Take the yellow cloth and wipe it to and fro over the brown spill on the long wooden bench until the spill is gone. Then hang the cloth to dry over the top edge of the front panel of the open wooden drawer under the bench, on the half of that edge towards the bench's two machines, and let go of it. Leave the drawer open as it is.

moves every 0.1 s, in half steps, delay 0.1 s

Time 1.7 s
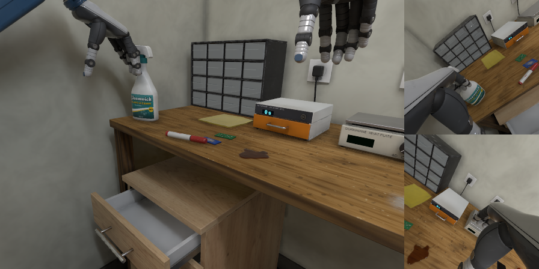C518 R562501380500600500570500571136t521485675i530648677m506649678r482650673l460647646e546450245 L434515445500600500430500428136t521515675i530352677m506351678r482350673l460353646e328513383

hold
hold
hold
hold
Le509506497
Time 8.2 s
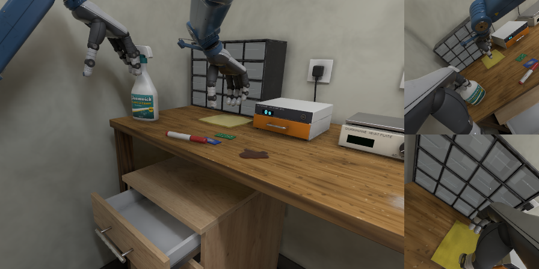C518 R524545473501600501573498569068t522520677i529611678m506610678r483611673l461614655e502462339 L434515446500600500430500428136t521515675i530352677m506351678r482350673l460353646e345533386

R499498497t500501500i500499500m500499500
Rt500500501
Rt500499500
R501498496
hold
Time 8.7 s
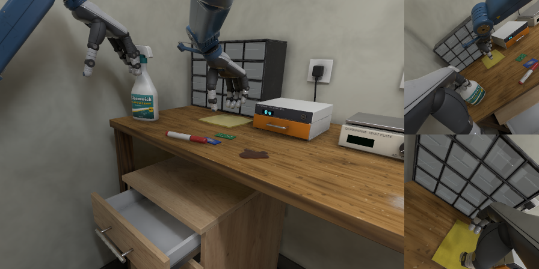C518 R524546473502600502573497569064t521524677i529609678m506609678r483610673l461613655e502463339 L434515446500600500430500428136t521515675i530352677m506351678r482350673l460353646e345533386

R500496493
R500494493
hold
hold
hold
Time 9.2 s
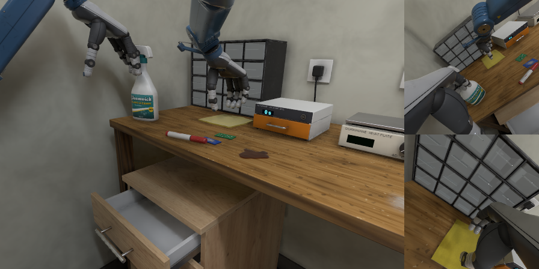C518 R524546473502600502573497569063t522524676i529609678m506609678r483610673l461613655e503463339 L434515446500600500430500428136t521515675i530352677m506351678r482350673l460353646e345533386

R502510494
R504524491
R505534489
R504530491
R500526493
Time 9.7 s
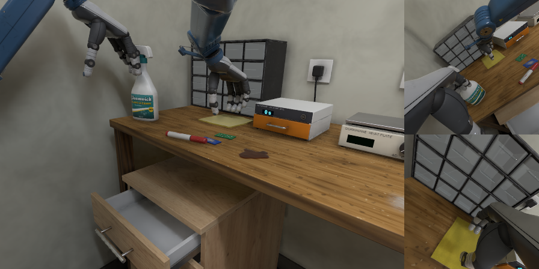C518 R525550472502600502573498569063t522524676i529609678m506609678r483610673l461613655e502465339 L434515446500600500430500428136t521515675i530352677m506351678r482350673l460353646e345533386

R500520493
R499512494
R501506496
R499504497
R501504496
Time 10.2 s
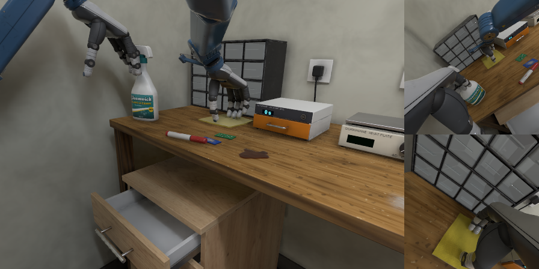C518 R525556471502600502573497569063t522524676i529609678m506609678r483610673l461613655e500467339 L434515446500600500430500428136t521515675i530352677m506351678r482350673l460353646e345533386

L499498497
hold
Rt500500501
hold
hold
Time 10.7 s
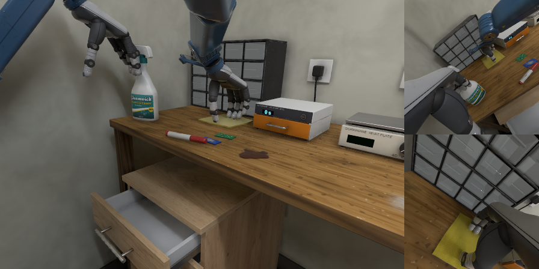C518 R525556471502600502573498569063t521524676i529609678m506609678r483610673l461613655e500467339 L434516446500600500430500428136t521515675i530352677m506351678r482350673l460353646e345533386

R501502496
R502504494t500501500i500498500m500499500r500498500l500498500
R500504493t500504500r500495500l500495500
Rt500508499i500496500m500498500r500493500l500494500
Rt500511498i500495499m500498499l500495500
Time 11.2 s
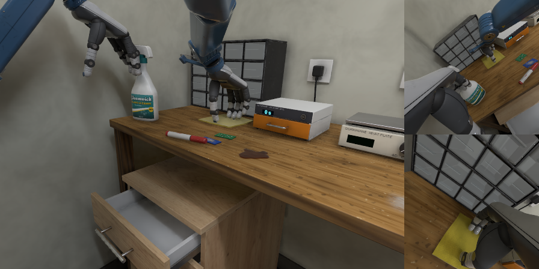C518 R525556471501600502573498569062t521524677i529608678m506608678r483609673l461612655e500467339 L434516446500600500430500428136t521515675i530352677m506351678r482350673l460353646e345533386

Rt500508499m500498500r500496500l500496500
Rt501509499i500495499m500496500r500497500l500497500
R501502496
Rt501513498i500493499m500495499r500498500l500498500
Rt501512498i500493499m500495499r500497500l500497500
